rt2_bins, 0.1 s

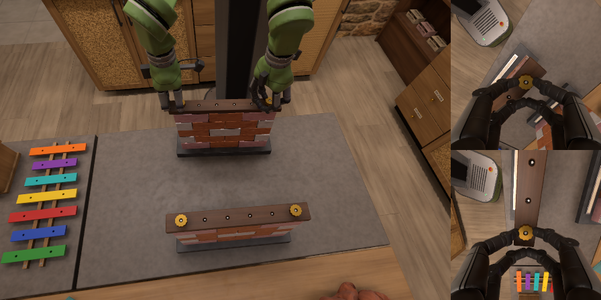R 608 -91 264, 0 0 -100, 93 37 0, 18, tips 17 -17 146, 18 17 146, -18 5 141, -18 -5 141. L 552 157 265, 0 -1 -100, 58 81 0, 18, tips 19 17 146, 18 -18 146, -18 -4 141, -18 6 142. Base. Camera 999 124 782, -47 -8 -88, -21 98 2

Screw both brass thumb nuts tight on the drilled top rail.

0 128 128 128 128 128 128 248 128 128 128 126 129 129 128 128 128 128 128 128 128 128 128 128 128 128 248 128 128 128 128 128 128 128 128 128 128 128 128 128 128 128
